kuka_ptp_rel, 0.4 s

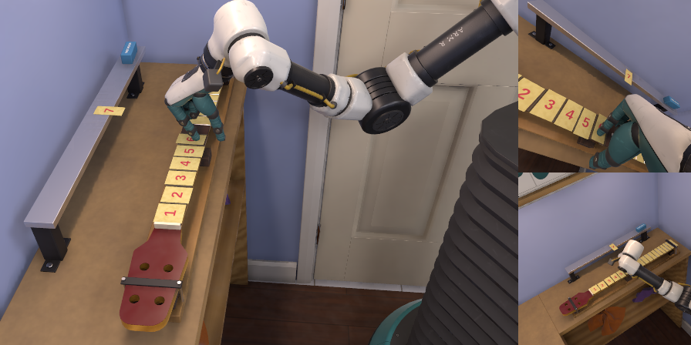R joints 35 22 94 0 -102 34, 534 -420 58, -8 4 -100, 73 -68 -9, 28, tips 10 2 126, 18 46 124, 6 45 63, -10 43 56, -22 42 51. Torso joints 317. Base. Camera 800 279 617, -37 -65 -66, -87 50 0

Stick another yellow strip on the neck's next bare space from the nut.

PTP_REL {A1 -2.12, A2 3.72, A3 3.75, A4 9.34, A5 -0.60, A6 -3.14}
GRIP(35.3)
SET_thumb({thumb_x -0.6, thumb_y -4.5, thumb_z -0.8})
